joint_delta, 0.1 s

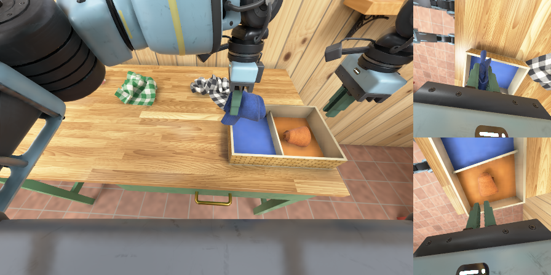R joints 130 62 -83 108 -81 103 -37, 477 -334 982, 0 0 -100, 99 -11 0, 10. L joints 134 -3 -90 69 -68 98 158, 483 -73 983, -17 1 -98, 98 -9 -17, 14. Torso joints 353. Base. Head 0 55. Camera 205 0 1242, 57 0 -82, 0 -100 0

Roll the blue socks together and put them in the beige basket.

R500499500499500500500500 L500501500500499499501496 B499483500
